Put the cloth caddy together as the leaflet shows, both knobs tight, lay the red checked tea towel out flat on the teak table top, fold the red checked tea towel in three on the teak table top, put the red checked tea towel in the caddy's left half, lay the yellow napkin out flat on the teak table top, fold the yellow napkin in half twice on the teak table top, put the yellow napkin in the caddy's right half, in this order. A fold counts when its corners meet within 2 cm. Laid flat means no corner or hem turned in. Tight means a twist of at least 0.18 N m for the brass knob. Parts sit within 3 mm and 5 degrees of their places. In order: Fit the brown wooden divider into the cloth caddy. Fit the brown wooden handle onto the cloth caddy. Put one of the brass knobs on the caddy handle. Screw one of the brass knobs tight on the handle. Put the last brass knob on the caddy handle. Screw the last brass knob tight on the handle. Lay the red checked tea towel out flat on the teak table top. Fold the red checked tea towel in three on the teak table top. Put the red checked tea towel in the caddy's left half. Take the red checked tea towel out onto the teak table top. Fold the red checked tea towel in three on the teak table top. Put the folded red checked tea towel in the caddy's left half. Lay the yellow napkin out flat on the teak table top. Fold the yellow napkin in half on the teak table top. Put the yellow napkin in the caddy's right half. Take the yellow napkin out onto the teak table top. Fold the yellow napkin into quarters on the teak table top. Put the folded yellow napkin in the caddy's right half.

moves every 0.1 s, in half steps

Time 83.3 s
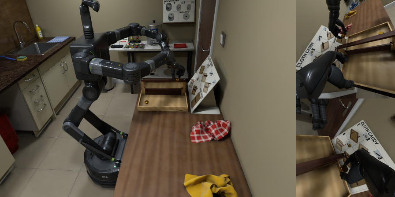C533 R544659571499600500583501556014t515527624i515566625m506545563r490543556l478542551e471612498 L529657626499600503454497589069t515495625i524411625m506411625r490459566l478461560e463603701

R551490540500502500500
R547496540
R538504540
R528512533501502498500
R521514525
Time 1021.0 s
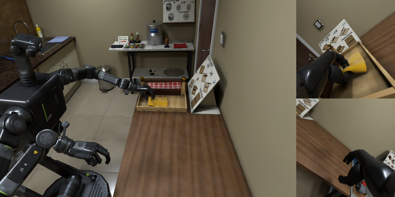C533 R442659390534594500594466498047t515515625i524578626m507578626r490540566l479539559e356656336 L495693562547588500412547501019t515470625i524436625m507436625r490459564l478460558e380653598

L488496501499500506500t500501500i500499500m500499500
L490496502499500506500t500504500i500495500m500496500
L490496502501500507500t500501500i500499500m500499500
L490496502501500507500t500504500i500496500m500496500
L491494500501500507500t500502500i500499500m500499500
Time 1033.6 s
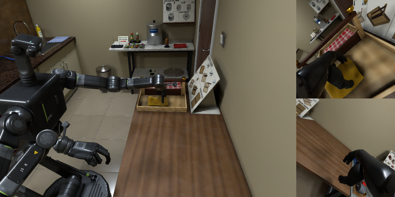C533 R442659390534594500594466498047t515515625i524578626m507578626r490540566l479539559e356656336 L517691559500600501483501401065t515493624i524414625m506413625r490459566l478460559e434653545

L500468487525504495500t500495500i500505500m500505500
L499470484531504493500t500495500i500505500m500506500
L498476486531504493500t500495500i500505500m500505500
L498482487531504493500t500496500i500505500m500505500
L498486487531504493500t500496500i500505500m500505500
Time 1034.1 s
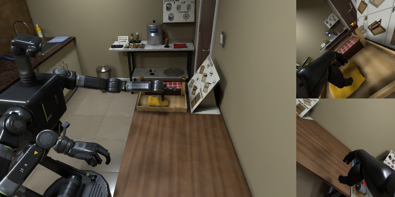C533 R442659389534594501594466498047t515515625i524578626m507578626r490540566l479539559e356656336 L517685556505596526480526406050t515486624i524421625m506421625r490459566l478460559e434654543

L498488486531504492500t500496500i500505500m500505500
L498490487531504492500t500496500i500505500m500505500
L497492489530504491500t500496500i500505500m500505500
L497496492529504492500t500496500i500505500m500505500
L498496495526502493500t500496500i500504500m500504500
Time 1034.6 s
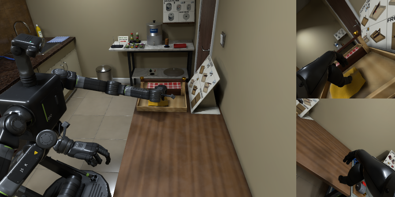C533 R442659389534594501594466498047t515515625i524578626m507578626r490540566l479539559e356656336 L517683553513586550480551417036t515480624i524429625m506429625r490459566l478460559e433658541

L497496496521502495500t500496500
L496498498513502496500t499500500i500501500m500501500
Lt500496499i500503499m500503499
L499500502503500499500t500499500i501500500m501500500
Lt500497500i500501500m500501500
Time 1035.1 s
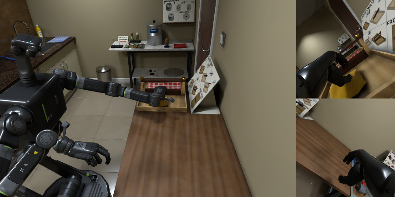C533 R442659389534594501594466498047t515515625i524578626m507578626r490540566l479539559e356656336 L517682553515581557480559422030t515476624i524432625m507432625r490459566l478460559e433659540

Lt500494499i500502500m500502500r500500498l501500499
Lt500499500i500499500m500499500r500500501l501501501
hold
Lt500503501l500500501
L495498502497500501500t500503500i500498500m500498500
L490496506492500503500t500503500
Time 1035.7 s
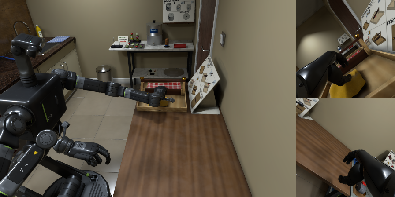C533 R442659389534594501594466498047t515515625i524578626m507578626r490540566l479539559e356656336 L517682553515581556480558421030t515476624i524430625m507430625r490459566l479461560e433659540

L483496511487500504500t500505500i500495500m500495500
L476496517481498506500
L470498518476498508500t500505500i500495500m500495500e489498542
L468496522471498508500t500506500i500495500m500495500
L467496521469498508500
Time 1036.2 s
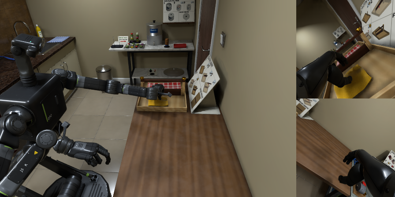C533 R442659389534594501594466498047t515515625i524578626m507578626r490540566l479539559e356656336 L511683556510590542478543412043t515482624i524424625m507424625r490459566l479461560e430659549

L467498521469496508500t500507500i500493500m500493500
L465498520469496508500t500504500i500496500m500496500
L463498519471496508500t500506500i500493500m500493500
L459502519472498506500t500503500i500497500m500497500
L455508517474496507500t500505500i500495500m500495500e475504543
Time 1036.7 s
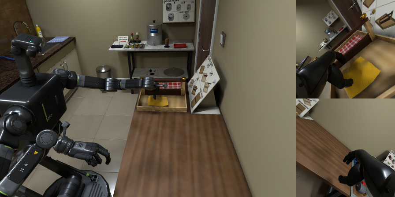C533 R442659389534594501594466498047t515515625i524578626m507578626r490540566l479539559e356656336 L502683560504598517479518404060t515490624i524416625m507416625r490459566l479461560e425661558

L458512516474496507500e475498543
L468514515474496507500t500505500i500496500m500496500
L477520510479498505500
L486528506489498503500
L492532503
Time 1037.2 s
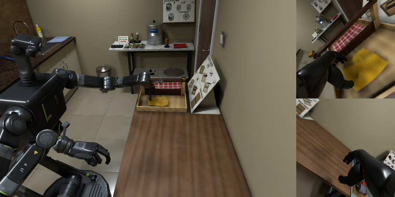C533 R442659390534594501594466498047t515515625i524578626m507578626r490540566l479539559e356656336 L495688562499600499481499402069t515495624i524411625m507411625r490459566l479461560e420663565

L495534502
L495532502
L497526501
L499516502
hold
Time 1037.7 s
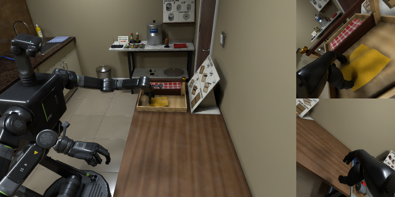C533 R442659390534594500594466498047t515515625i524578626m507578626r490540566l479539559e356656336 L494696562499600499481499402069t515496624i524411625m507411625r490459566l479461560e418666565

L498500499
hold
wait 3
L499500502
L499502502
L497504501
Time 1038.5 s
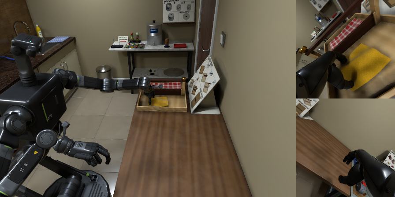C533 R442659390534594500594466498047t515515625i524578626m507578626r490540566l479539559e356656336 L494696562499600499481499402069t515496624i524411625m507411625r490459566l479461560e418666565

L498504499
L498504499
hold
L499502502
L499502502
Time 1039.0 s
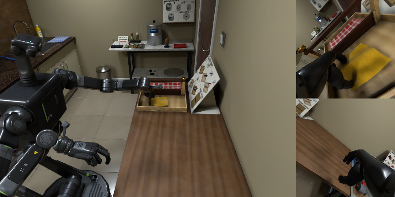C533 R442659390534594501594466498047t515515625i524578626m507578626r490540566l479539559e356656336 L494697562499600499481499402069t515495624i524411625m507411625r490459566l479461560e418666565

hold
L498502499
Lm499499500
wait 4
L497502501498500499500
Lt499501500
hold
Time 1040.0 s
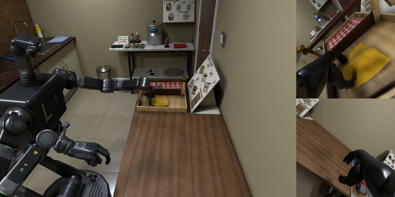C533 R442659390534594501594466498047t515515625i524578626m507578626r490540566l479539559e356656336 L494698562499600498481498402069t516495624i524411625m506410625r490459566l479461560e418667565

L497502501m501500500
hold
Lt498502500
L499504502
Lt498504500i500498500m500498500
L497502501m500498501
Lt498504500m500497501
hold
Lt498505500i500497500m499496500
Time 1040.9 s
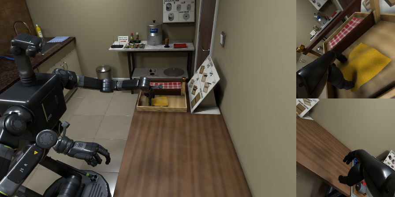C533 R442659389534594501594466498047t515515625i524578626m507578626r490540566l479539559e356656336 L494698562500600498481498402074t515498625i524409625m507409625r490459566l479461560e418667565

Lm499495500
L497504501t498506499i500496500m499493500
hold
Lt499507499i499497500m500493500
Lt499506499
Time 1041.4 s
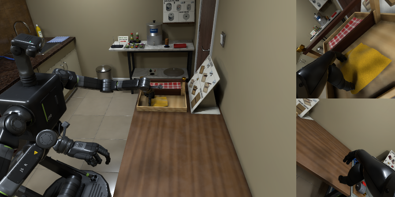C533 R442659389534594501594466498047t515515625i524578626m507578626r490540566l479539559e356656336 L494698562500600498482498402086t514504624i524404625m506402625r490459566l479461560e418667565

Lt499507499i500497500m500493500
hold
Lt500506499i500497500m501495500
L500502500
Lt500504498i500497500m501496499
L499502502t500502499m500497500
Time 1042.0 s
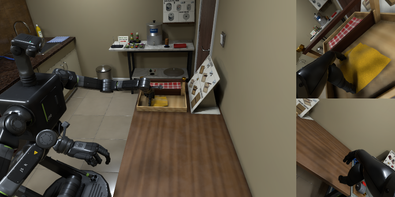C533 R442659390534594501594466498047t515515625i524578626m507578626r490540566l479539559e356656336 L494698562499600498481498402096t514512623i524399625m506396625r490459566l479461560e418667565

L499502502t500501499i500498500
L499502502t501499500
Lt501498500m500501500
Lt501496501
hold
Lt500497502m500502500
hold
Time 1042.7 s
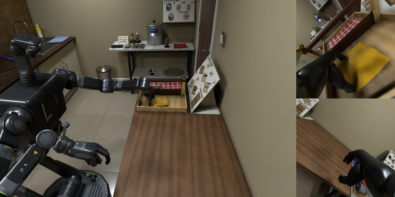C533 R442659389534594501594466498047t515515625i524578626m507578626r490540566l479539559e356656336 L494698562500600499481499402096t515510623i524398625m506395625r490459566l479461560e418667565

Lt500497501m500503501
L499504502499500502500t500497501
Lt500497500m500503501
Lt500496500
Lm500504500
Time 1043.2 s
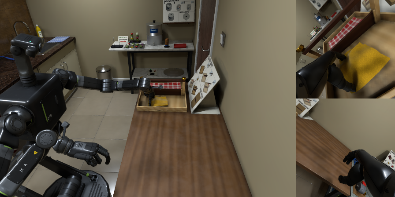C533 R442659389534594501594466498047t515515625i524578626m507578626r490540566l479539559e356656336 L494698562499600498481498402096t515508624i524397625m506396625r490459566l479461560e418667565

Lt500496501m500504501
Lt500496501
Lt500497501m500504501
L499500502500500500500
L500496500m500505500
L498492499
L498484499497502501500
L497472501t500498501i500502500m500502500
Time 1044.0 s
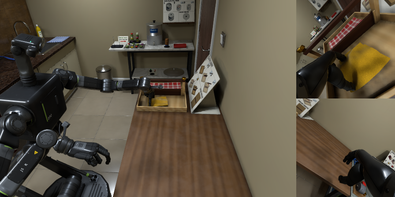C533 R442659390534594500594466498047t515515625i524578626m507578626r490540566l479539559e356656336 L494697562499600498481498402091t515505624i524398625m506401625r490459566l479461560e418666565

L500462500t500497500i500506500m500503500
L505456498t500497500i500506500m500504500
L513458498t500492500i500510500m500505500
L520460497t500496500i500506500m500506500
L525470495t500492500i500509500m500510500
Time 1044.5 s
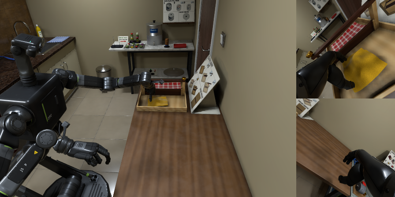C533 R442659390534594500594466498047t515515625i524578626m507578626r490540566l479539559e356656336 L497688562499600497481497402076t515498625i524409625m506407625r490459566l479461560e421662564

L529476497t500490500i500511500m500512500
L531482496t500490500i500512500m500512500
L532486494t500491500i500512500m500512500
L527490496t500491500i500512500m500512500
L522492498t500491500i500505500m500505500
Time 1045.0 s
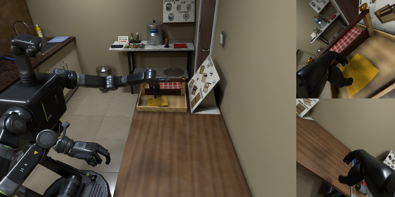C533 R442659390534594500594466498047t515515625i524578626m507578626r490540566l479539559e356656336 L504684560498600497481497402045t515485625i524426626m506425625r490459566l479461560e427657558

L513494500t500491500i500505500m500505500
Lt500498499i500503499m500503499r500500499
Lt500500499i500501500m500501500
Lt500499500i500501500m500501500
Lt500493499i500502500m500502500l500500499
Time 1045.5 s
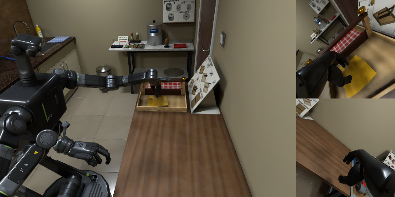C533 R442659390534594501594466498047t515515625i524578626m507578626r490540566l479539559e356656336 L506683560498600498481497402034t515479624i524430625m506430625r490459566l479461560e428656557

Lt499500500i500501500m500501500l500501500
Lt500499500l500501500
Lr500500501
hold
Ll500499500 B501499501
B507493506
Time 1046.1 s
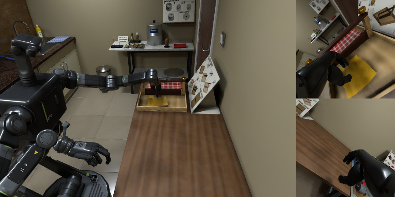C533 R443659390534594500594466498047t515515625i524578626m507578626r490540566l479539559e356656336 L506683561499600497481497402030t515476624i524431625m506431625r490460566l479461560e428656557

B518484513
L503500495 B529474521
B537467527
B541463531
B543462532
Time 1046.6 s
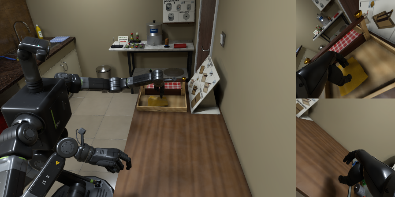C533 R467660381533594504594466507047t515515625i524578626m507578626r490540566l479539559e381656321 L514683557499600498490498401030t515476624i524431625m506431625r490459566l478461560e436656547

B542464531
B536468527
B528474521
B518484514
B508494506
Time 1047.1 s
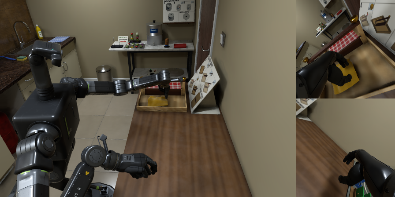C533 R488660375533594507593467514047t515515625i524578626m507578626r490540566l479539559e411656308 L521683555499600498498498400030t515476624i524431625m506431625r490459566l478461560e444656539

hold
hold
hold
hold
hold
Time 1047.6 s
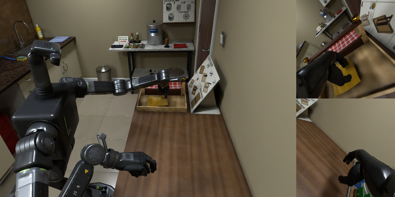C533 R487659376533594506593466515047t515515625i524578626m507578626r490540566l479539559e412656308 L520684556499600497498497400030t515476624i524431625m506431625r490459566l478461560e444656538

hold
hold
hold
L496498503504498502500t500499500
L496498503510498503500t499500500
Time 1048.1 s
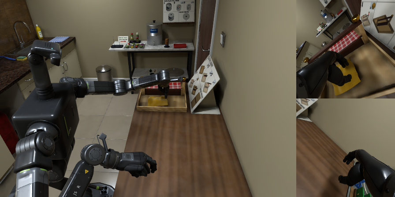C533 R487659376533594506593466515047t515515625i524578626m507578626r490540566l479539559e412656308 L520683556498600499499499400030t515476624i524431625m506431625r490459566l478461560e444656538

L495496502515496506500t500496500i500502500m500502500r500500499l500500499
L493496505519494507500t500498500i500501500l501500500
L492494507522492509500t500497500i500502500
L492496507525494508500t500499500m500501500
L492496507527494509500t500496500i500502500m500501500
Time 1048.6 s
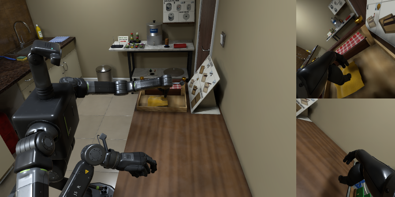C533 R488659376533594506593466515047t515515625i524578626m507578626r490540566l479539559e412656308 L519683558491598517503517401025t515473624i524433625m506433625r490459566l479461559e447655536

L491496509527492509500t500499500i500501500m500501500
L494496508527492509500t500497500i500502500m500502500
L492498507526492511500t500501500i500501500e512520464
L489498508526492511500e511532454
L489500508526492511500t500501500m500499500
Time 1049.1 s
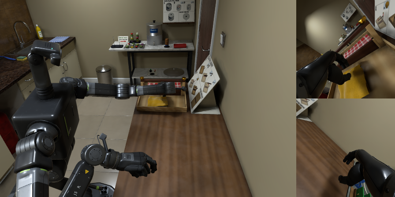C533 R488659376533594506593466515047t515515625i524578626m507578626r490540566l479539559e412656308 L517682560480591537507539408022t515471624i524435625m506435625r490459566l479461559e449658529

L491498509527492509500t500495499i500502499m500501499l500500499e509512469
L491500509527492509500t500499500i500502500m500502500l499500500
L491500509527492509500t500497500i500501500m500502500
L493498510528492510500t500500501m500500501r500500501l500500501
L492498511527492509500t500499500m500501500
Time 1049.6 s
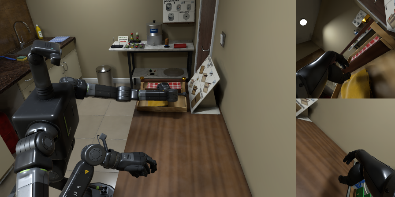C533 R488659376533594506593466515047t515515625i524578626m507578626r490540566l479539559e412656308 L515681563470578555509560420018t515469624i524436625m506436625r490460566l478461560e452659522

L492498511526494511500t500494498i500503499m500503499r500500498l501500499
L490498511524494510500t500499500i500499500m500501500r500501500l501500500
L492498507522494509500t500496499i500501500m500501500r500500499l500500499
L493498505517494507500t500503501i500500501m500500501r500500501l500500501
L495498504512496504500t500499500m500501500
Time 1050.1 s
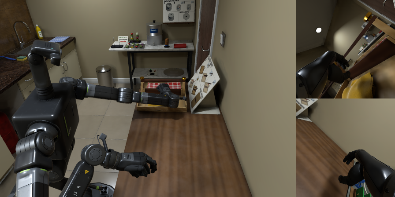C533 R488659376533594506593466515047t515515625i524578626m507578626r490540566l479539559e412656308 L513680565461564566507574433013t515466624i524437625m506438625r490460566l479461559e455658516

L495496504508498502500t500495499i500502499m500503499r500500498l500500498
Lt500502501i500501500m500501500r500500501l500501500
Lm500499500r500500501l500500501
L497500501t500505501l500500501
hold
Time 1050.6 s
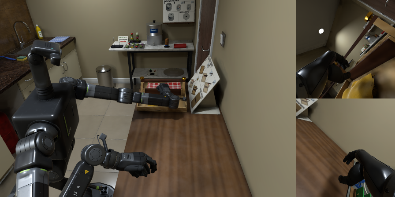C533 R488659376533594506593466515047t515515625i524578626m507578626r490540566l479539559e412656308 L513680565460562567507576435015t515468625i524438625m506438625r490460566l479461560e455658515

hold
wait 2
R500498509503498499500 L502500492496508500500i500499500e486526509
R501498519504496500500 L497492492494512499500t500501500i500498500m500499500e471550521
R504498531508494502500 L489480494491518495500
R504498540512492502500 L485474494489522494500t500503500i500498500m500498500e453554543
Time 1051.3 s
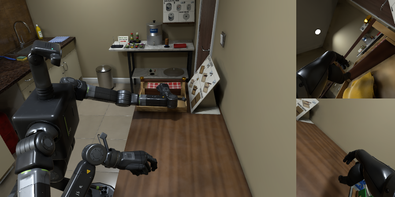C533 R488660379532594510593466516047t515515625i524578626m507578626r490540566l479539559e414658310 L513679564466565568503573431017t515469624i524437625m506437625r490460566l479461560e450665519

R505500547515490501500 L484474487488528496500e449552537
R505500550515490501500t500501500 L485474481487532495500t500503500i500498500m500498500e452550527
R509500552517490502500 L484474478486534493500i500498500m500498500e452548522
R511500553517488502500i500499500m500499500 L482476477486534493500t500502500i500498500m500497500e454546514
R510500555517488502500 L482480479487534495500t500502500i500498500e458544507
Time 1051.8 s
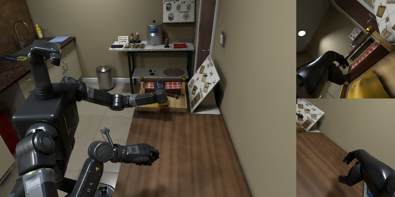C533 R490660392529592526592466519047t515516625i524578626m507578626r490540566l479539559e421665316 L510674559488575565487564424023t515472624i524434625m506434625r490460566l479461560e438678526

R507498556518488500500t500502500 L481482476487534495500t500502500i500498500m500498500e459542501
R507500556518490500500t500501500 L482484475485532494500t500502500i500498500m500498500e461540493
R508500554517490502500 L480486474485532494500t500502500i500498500m500498500e463538490
R506500553517490502500 L480492474488534496500t500502500i500498500m500498500
R506500553517488502500i500499500m500499500 L480498474491536495500t500503500i500498500m500498500
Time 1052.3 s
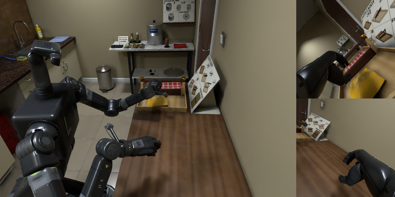C533 R493660407524588541591464523045t515517625i524577626m507577626r490540566l479539559e427673325 L507671553509582556467556424029t515475624i524431625m506431625r490460566l479461560e428687525

R505500555515488501500 L480498474493536496500i500498500
R507502556515490501500t500501500 L478498473495536497500t500502500i500498500m500498500
R508502554518490500500 L475500471496536498500i500498500
R508502554518490500500 L474502468497538496500t500502500i500498500m500498500
R507500551517488502500 L475502466497538496500
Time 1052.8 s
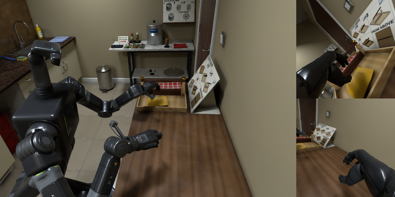C533 R494661421518581555589462526043t516518625i524576626m507576625r490540566l479539559e431679334 L502671546528584547446554436035t515478624i524428625m506428625r490460566l479461560e415693531

R507502551517488502500i500499500m500499500 L473502466496538495500t500503500i500498500m500498500
R507502551517490502500 L475502466495536497500
R509504552517490502500t500501500 L473504466496538498500i500498500m500498500
R509502552517490502500 L473506466496538498500
R509502552517488502500t499501500 L472510463496538498500t501502500i500498500m500498500e435494534
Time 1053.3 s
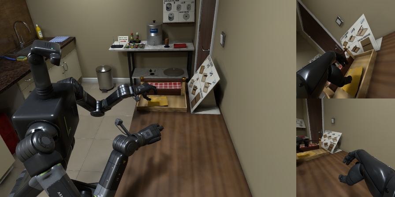C533 R496662435511573568587460529042t516518625i524575626m506575625r490540566l479539559e434684343 L497673536543584533429554455040t514480624i524426626m506426625r490460566l479461560e401695537

R511502553518488500500 L472510463496536495500
R511504553518490500500i500499500 L472510463496536495500t500502500m500498500
R509504548515492501500 L472512463496534498500i500499500
R507502542512492502500 L473514466496532498500t500501500
R506500532511492501500 L478512473496524498500t500501500
